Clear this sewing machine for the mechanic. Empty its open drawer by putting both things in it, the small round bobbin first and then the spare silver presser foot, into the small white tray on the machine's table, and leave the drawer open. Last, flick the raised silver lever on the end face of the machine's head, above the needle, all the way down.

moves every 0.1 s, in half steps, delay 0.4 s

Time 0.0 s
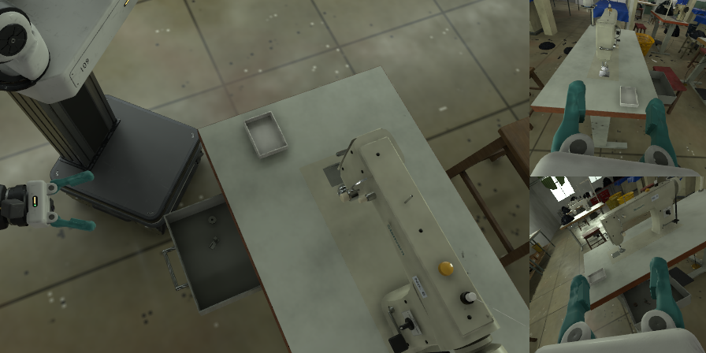C568 R436696313598516515513514402072e367620341 L509703452537522410407513465072e444631519

hold
R500502500 L500502500
R500514500e500516500 L500514500e500516500
R499530502e502530501 L500530500e500530500
R499544502e500544500 L499544502e500544500
R500554500e497552495 L499554502e503552503
R500552500e497552495 L500552500e503552503
R499548502e498548496 L500548500e503550503
R497540500e500542500 L500542500e500542500
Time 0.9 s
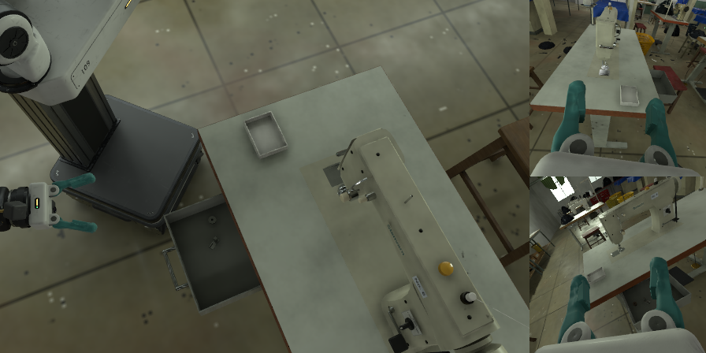C568 R436699313598516515513514402072e367623341 L509706452537522410407513466072e444635519

R500542500e500542500 L499542502e500542500
R500540500e502542501 L499540502e498542499
R500542500e502542501 L499540502e498542499
R499540502e502542501 L500540500e498542499
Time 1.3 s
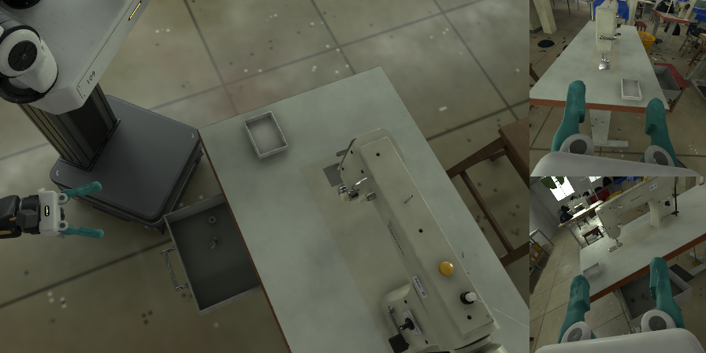C568 R436710313598516515513514402072e366633340 L509717452537522409407513466072e444645519

R499542502e500544500 L498542499e500544500
R500536500e502538504 L500536500e497538497
R500524500e504528508 L499524502e495526493
hold
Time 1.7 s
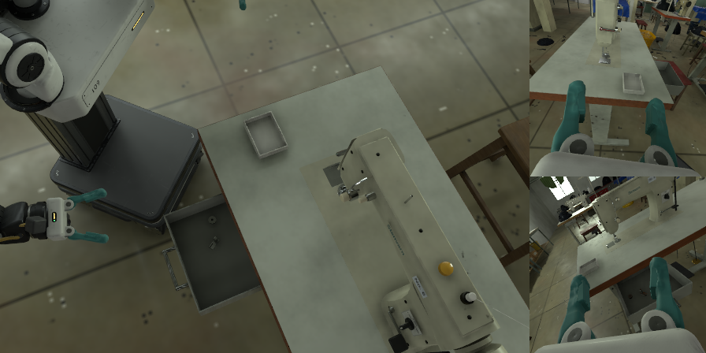C568 R436718313598516515513514402072e366642340 L509725452537522410407513466072e444654519

hold
hold
hold
hold
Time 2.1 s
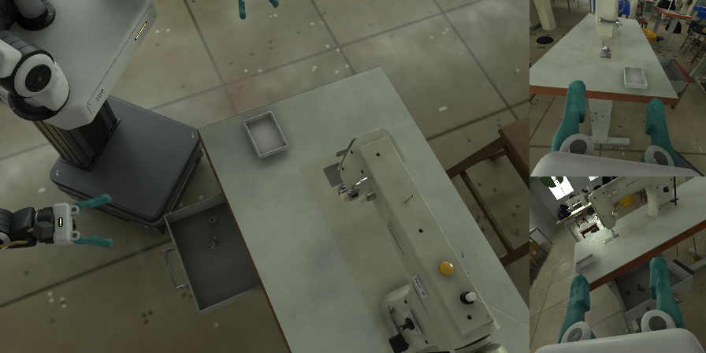C568 R436726313598516515513514402072e367650341 L509733452537522410407513465072e444661519

R520512498497500510500
R542526495492498522500
R565540493489496532500
R573546492488496537500
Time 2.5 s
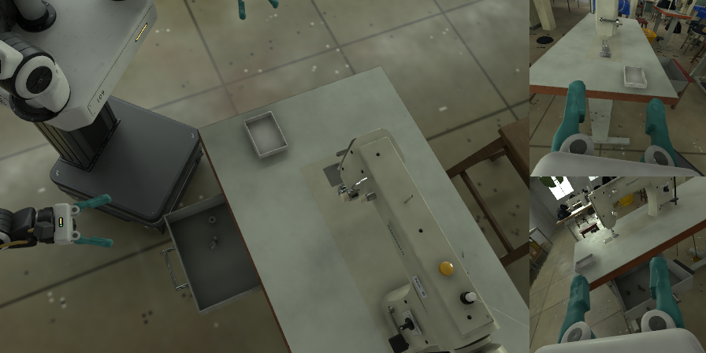C568 R436726313598516515513514402072e367650341 L509733452537522410407513466072e444661518

R577548490487498538500
R579548492486498540500
R576546492486498540500
R576546492486498540500
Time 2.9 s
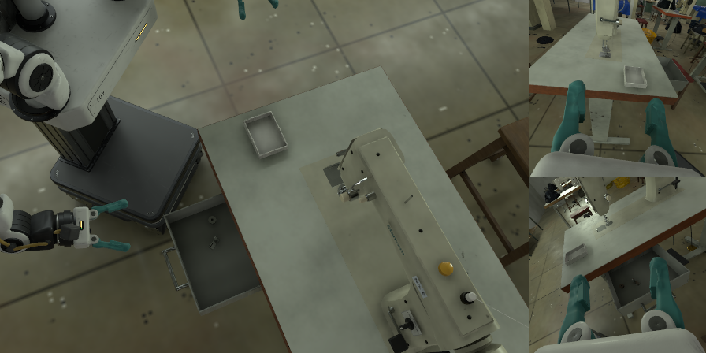C568 R445732312594532516513511401072e372649340 L509733452537522410407513465072e444661518

R576548492486498540500
R574546491487498538500
R560536492488500531500
R543524494490500522500
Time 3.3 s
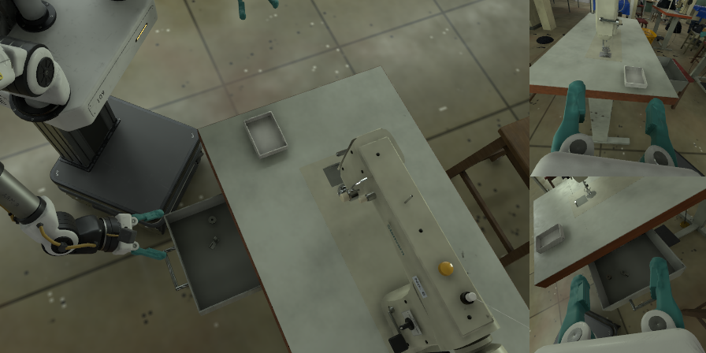C568 R461742310581556514513506401072e384650337 L509733452537522410407513465072e444661518

R521510496493500515500
R506502499 L497498500
hold
hold
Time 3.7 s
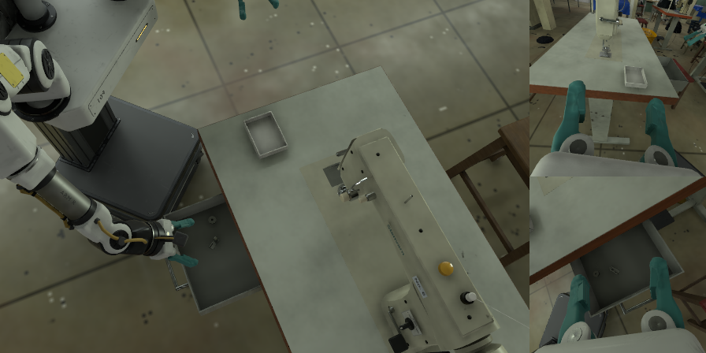C568 R475750308566575510514501401072e400652335 L509733452537522410407513465072e443661518

hold
hold
hold
hold
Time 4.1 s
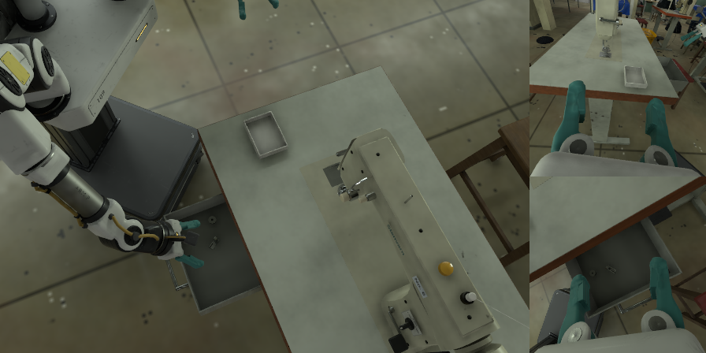C568 R476751308562578509514500401072e405652337 L509733452537522410407513465072e443661518

hold
R498512509500490500496
R498526519499480502491
R500540526499470502500
R502546530497466503490
R502550535497462503500
R501550534497462503494e520540478
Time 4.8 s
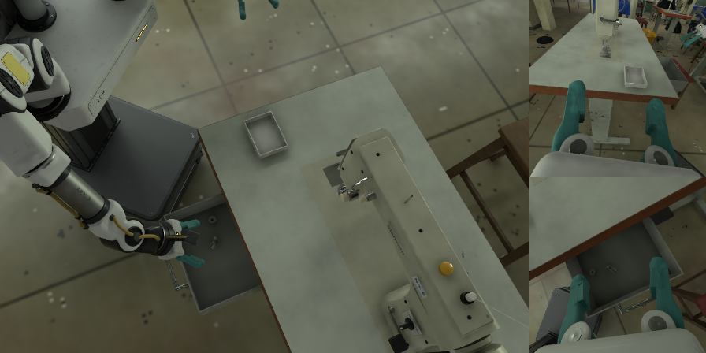C568 R476753309561578511518500402072e405653336 L509733452537522410407513466072e444661518

R501550534497462503500
R501550534497462503495
R501550534497462503500
R502550532497462503494e546536501
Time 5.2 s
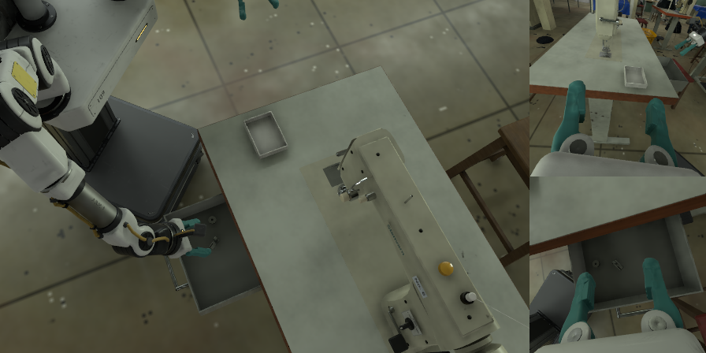C568 R477763315555580525542499409053e409659332 L509733452537522410407513466072e444661518

R500548531497462503500e554534510
R502548532497462503494e554536513
R499550533496464502500e548538513
R500550531496464502495e549540516
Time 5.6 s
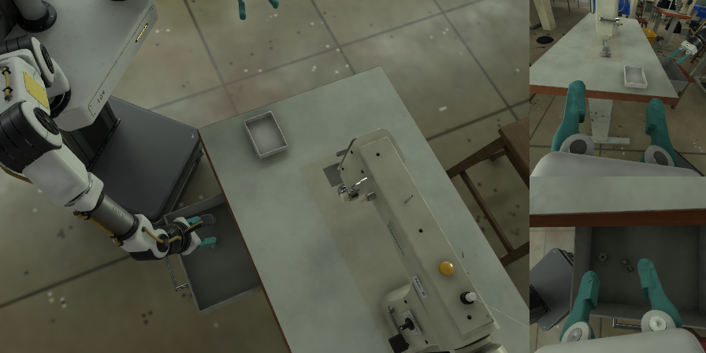C568 R478773322545581537565499424042e414667329 L509733452537522410407513465072e443661518

R500548531497464503500e546544516
R502546530497466503500e542542518
R503544528497476503500
R504542527499486502500
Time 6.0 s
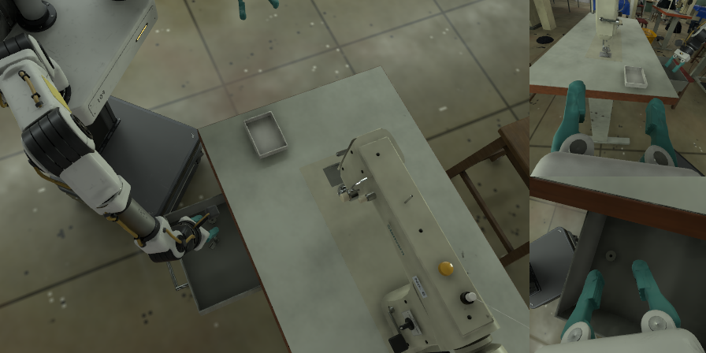C568 R478784328533583546582499443031e425675330 L509733452537522410407513465072e444661518

R506538525
R507536523
R504522514
hold
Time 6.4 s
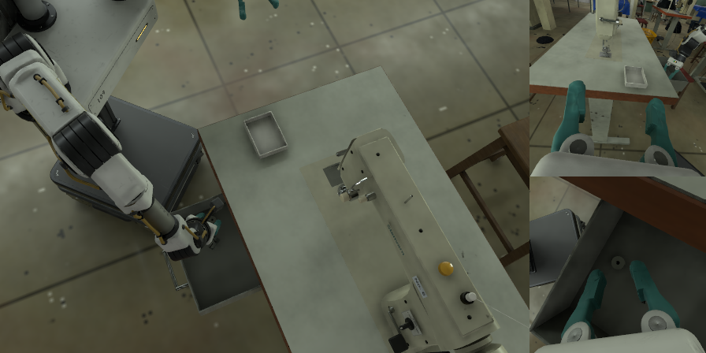C568 R479794334521584551592500462030e433684334 L509733452537522410407513465072e443661518

hold
hold
hold
R499500502
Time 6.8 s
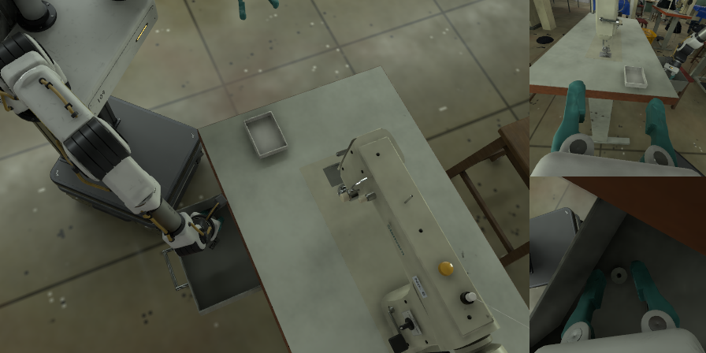C568 R480800338520584551593501463030e436689335 L509733452537522410407513466072e444661518

R499502502
R497506503
R499508502
R499510502
R500508500
R498508499
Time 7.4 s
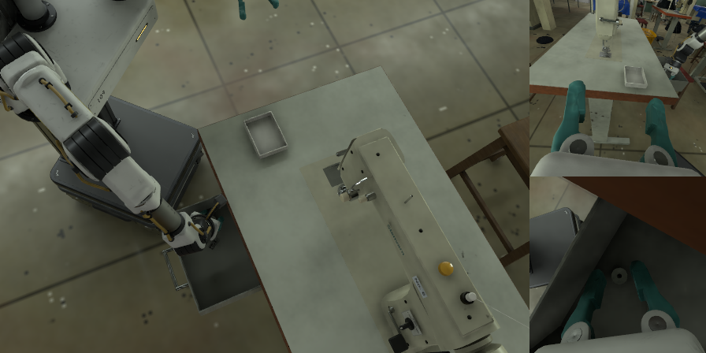C568 R480800338520584551593500462030e436690335 L509733452537522410407513466072e444661518

R497506500
R497506500
R500506500
R498498499
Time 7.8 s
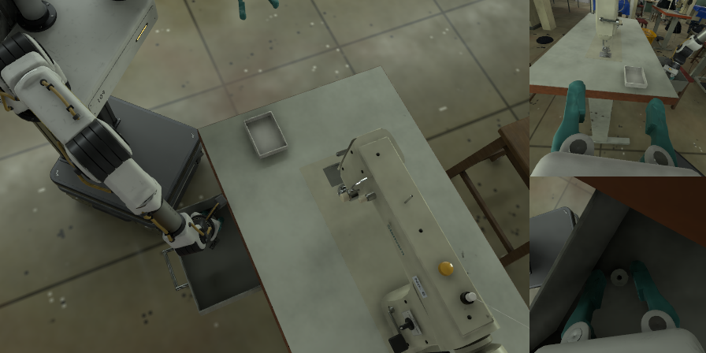C568 R480802339520584551593500463030e436691335 L509733452537522410407513466072e444661518

hold
hold
R499498502
hold
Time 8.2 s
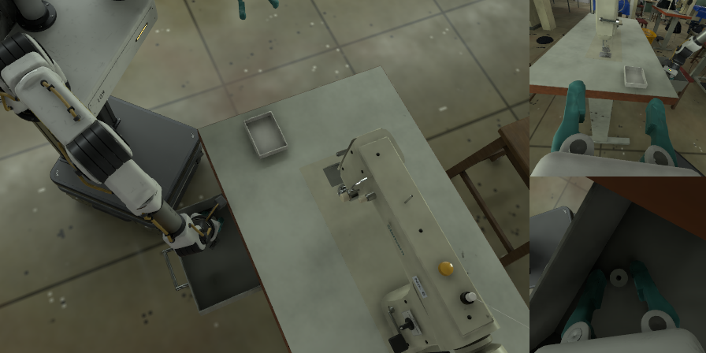C568 R480803339520584551593500463029e436693334 L509733452537522410407513466072e444661518

hold
R498498499500500500493
hold
hold
hold
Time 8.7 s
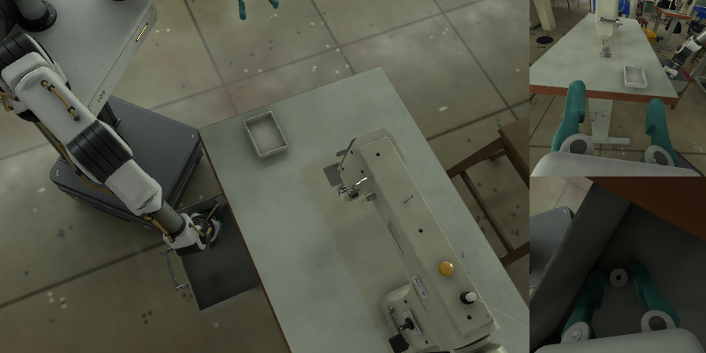C568 R480803339520584551593500462030e436692335 L509733452537522410407513466072e444661518

R499498502498500499494
hold
R499498502500500500495
hold
hold
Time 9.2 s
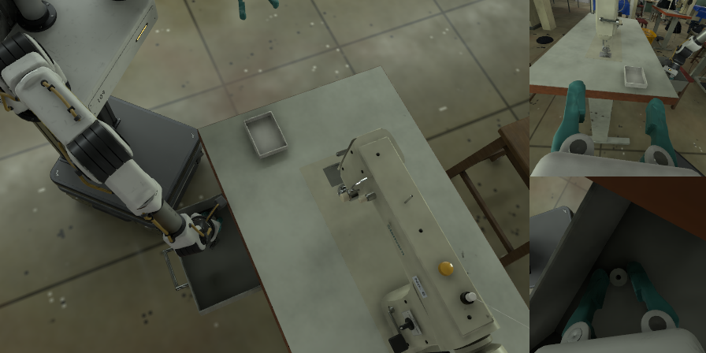C568 R480803338520584551593500463023e436692335 L509733452537522410407513466072e444661518

hold
R498480496
R498456496
R497428495500502500500
R497412497500506500500
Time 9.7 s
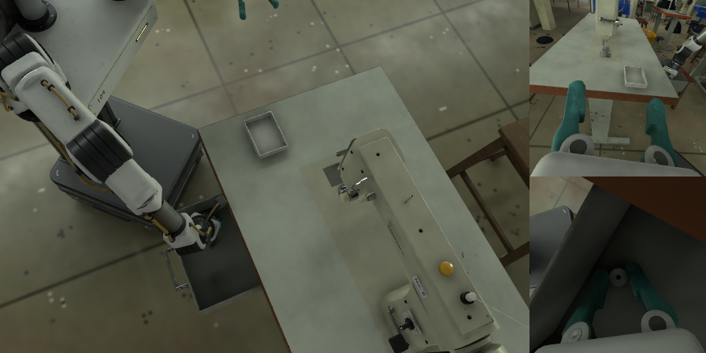C568 R480803339520584550593500463019e436692335 L509733452537522410407513466072e444661518

R495402506500520500500
R493402518502532501500
R493406528503538500500
R498412532503538500500
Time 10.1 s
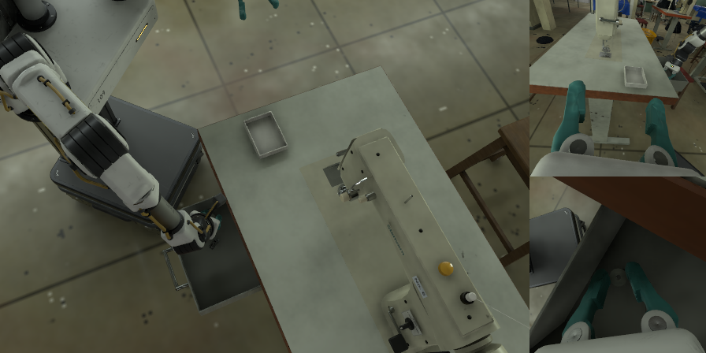C568 R480795338521584550592500462019e435685335 L509733452537522410407513466072e444661518

R508422538502538501500
R520434545502538501500
R534452550500540500500
R544468554501540498500
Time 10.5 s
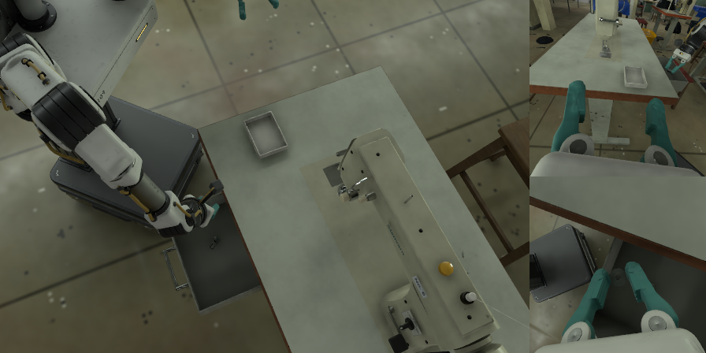C568 R479776341530584545583500445019e429666339 L509733452537521409407513466072e444661518

R552482560501538498500e502488520
R559488563500538500500e510498513
R564492564498540499500e515506507
R564494564498540499500e512524479
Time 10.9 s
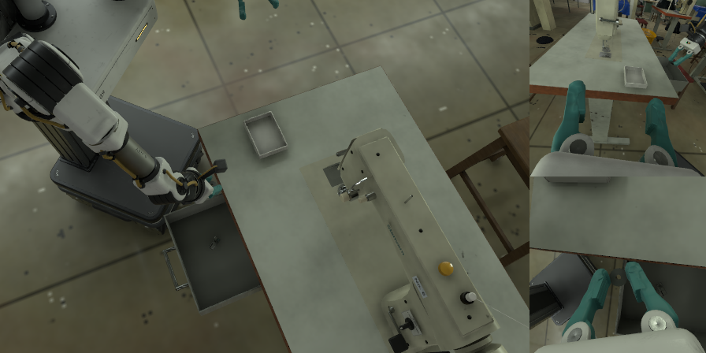C568 R483763349541584535565500424019e424653348 L509733452537522409407513466072e444661518

R563494566500540500500e509548451
R565490563501540498500e519556454
R566494558500538497500e538554482
R562502557500536497500
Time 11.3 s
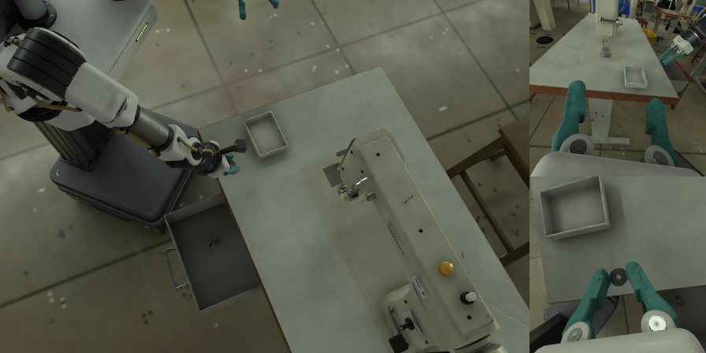C568 R495760362549584523542500409019e426652351 L509733452537522410407513466072e444661518

R549518550500528497500
R538528539500518497500
R522520520
hold
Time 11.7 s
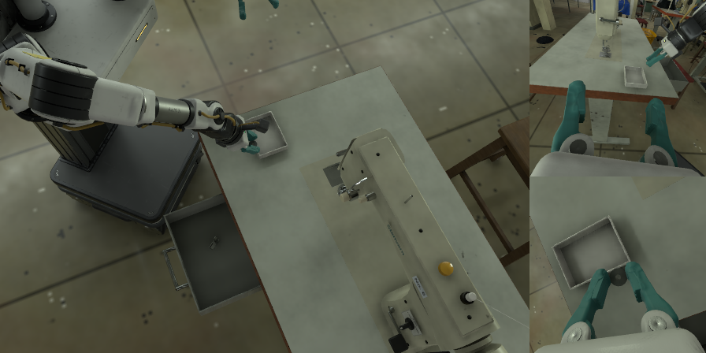C568 R508760375553584509516500401019e431661345 L509733452537522410407513465072e444661518

R498500499
R497500497500500500500
R498500499
hold
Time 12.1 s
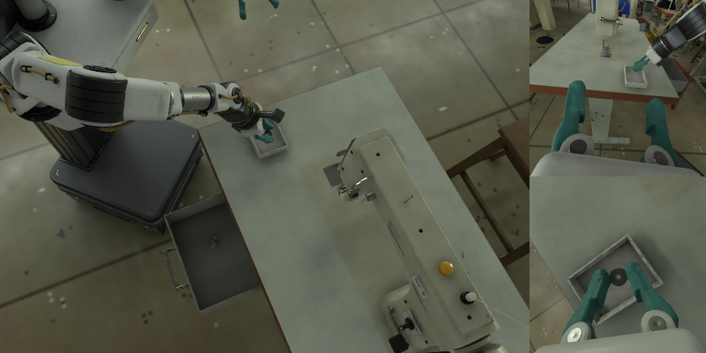C568 R517764383554584501502500400019e439669349 L509733452537522410407513465072e444661518

hold
hold
hold
R498496499
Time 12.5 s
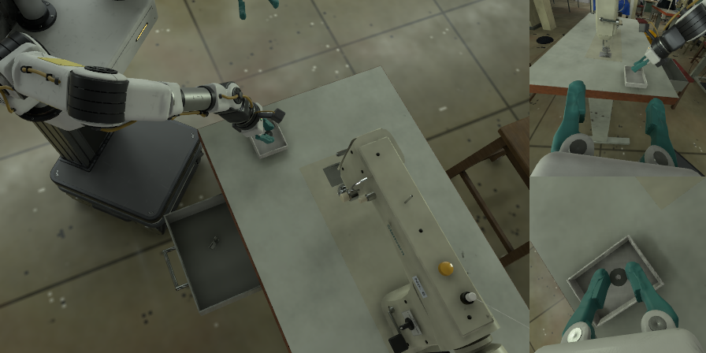C568 R517765383554584501502500400019e440669349 L509733452537522410407513465072e444661518

hold
hold
R497498497
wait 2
R497516500
R497532500
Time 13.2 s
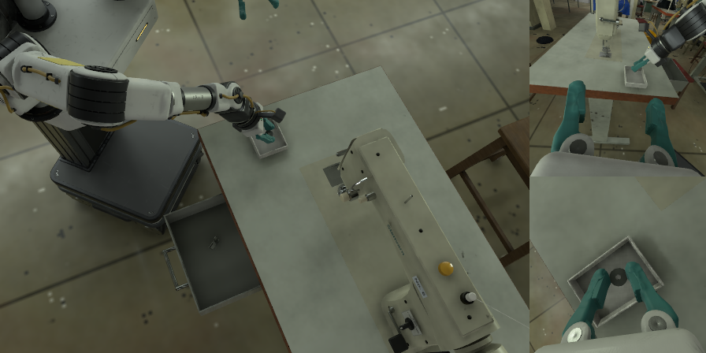C568 R517764383554584501502500400019e440669349 L509733452537522409407513466072e444661518

R497532500
R497522500
R497512500
R497506497500500500515
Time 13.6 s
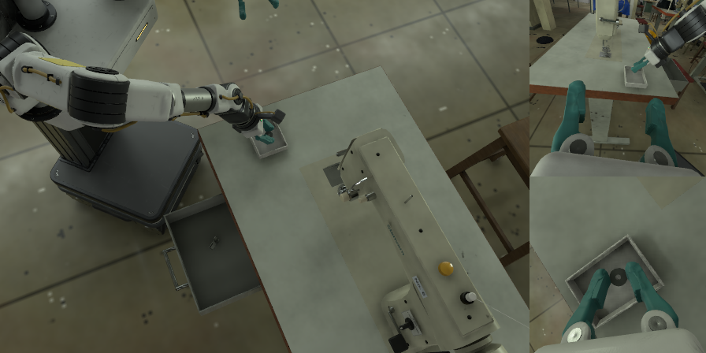C568 R517766383554584501502500400019e440670349 L509733452537522410407513466072e444661518

R497502497500500500511
hold
hold
hold
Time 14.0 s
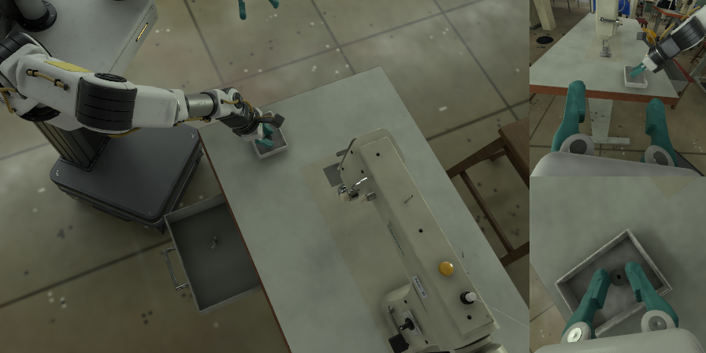C568 R517771383554584501502500400019e442674348 L509733452537522410407513466072e444661518

hold
hold
hold
R494466498e487478497
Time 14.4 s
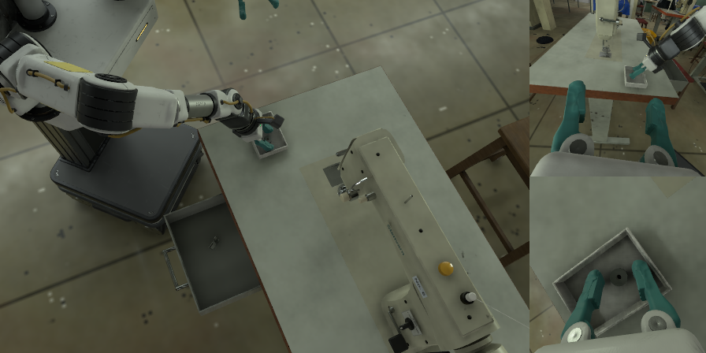C568 R516771383554584501502500400032e442674348 L509733452537522410407513466072e444661518

R487438494500502500500
R465436470500508500500
R444456445500516500503
R431480424500522500503e442464466
R426496417502524501503e442478461
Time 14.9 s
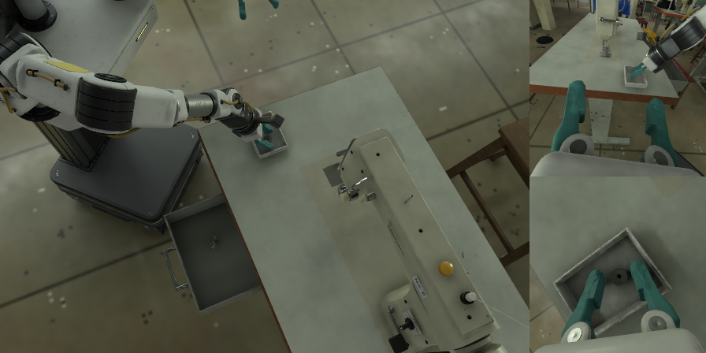C568 R516771383554584501502500400030e441673348 L509733452537522410407513466072e444661518

R424504413502526501503e442484461
R421506413499526502495e442484466
R421506413499526502500e441486468
R423508414502526501500
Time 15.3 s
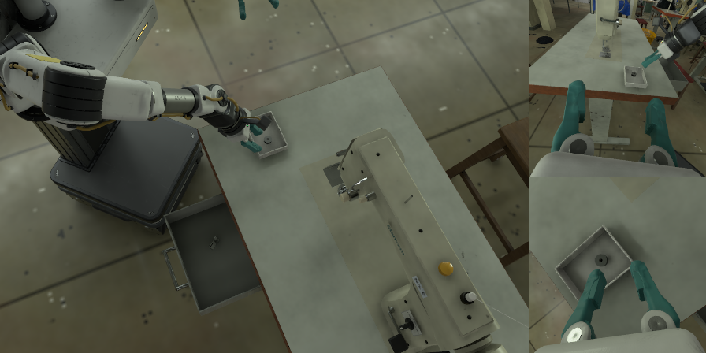C568 R507760373554584496493500400030e431662345 L509733452537521409407513466072e444661518

R425514411502528501505
R431524411499530502500
R448544415499530502500
R465566423500530500500
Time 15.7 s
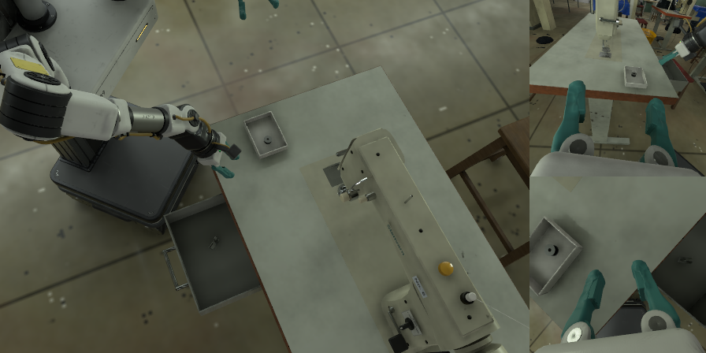C568 R492761356552584486475500403033e419659337 L509733452537522409407513466072e444661518

R486582435500528500500e503582451
R501588447499526502500e519590461
R508578465499518502500e523580475
R509564479500510500500e520564485
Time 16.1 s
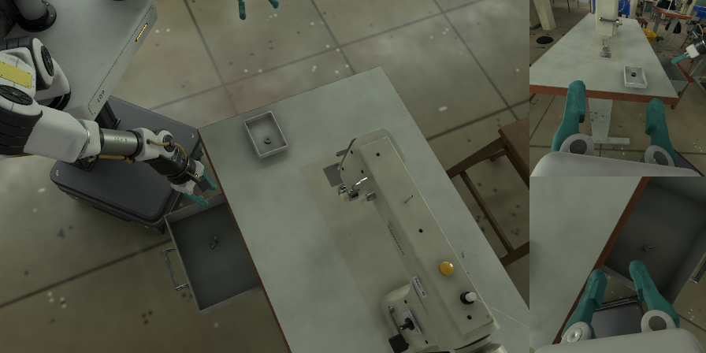C568 R478766339548584477456500410028e409661331 L509733452537522409407513466072e444661518

R510550488e518554491
R509544492e515546494
R505526497e510530498
hold
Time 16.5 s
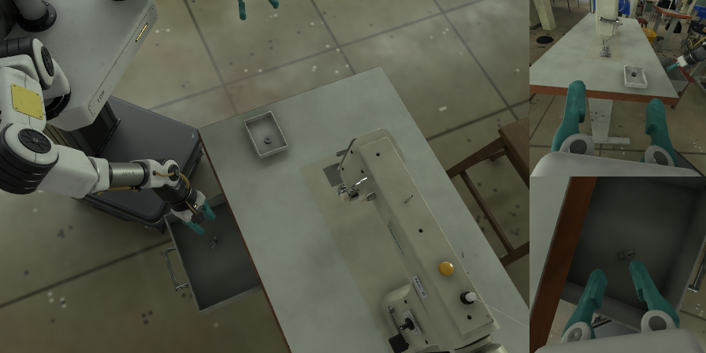C568 R478783327543585469442500419028e411677323 L509733452537522410407513466072e444661518

hold
R497498500
hold
R503508497
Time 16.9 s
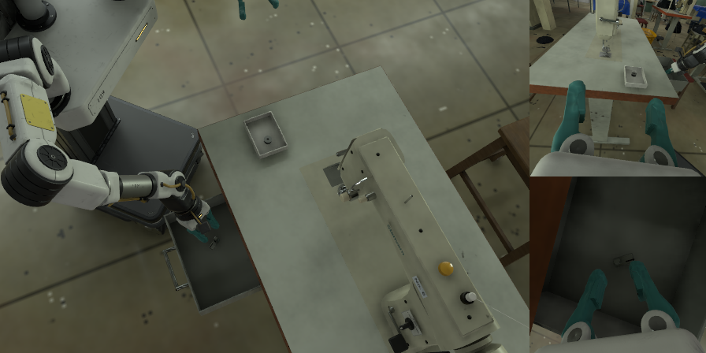C568 R480792325542585469440500420028e414686321 L509733452537522410407513465072e444661518

R510526490
R516538487
R516538487
R510526490
R504512495
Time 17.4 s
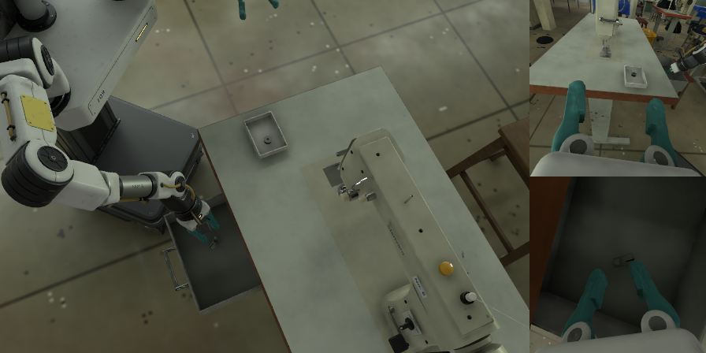C568 R480793325543585468440500420028e414687321 L509733452537522410407513466072e444661518

hold
hold
R500500500500502500472
hold
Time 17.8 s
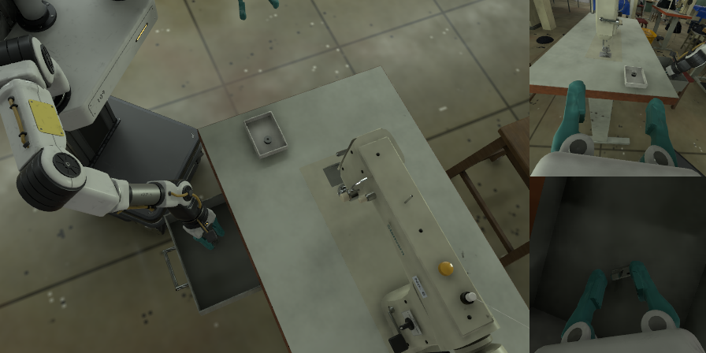C568 R483800323542585469440500420028e417693322 L509733452537522410407513466072e444661518

R497498500500500500500
R497498500
hold
hold
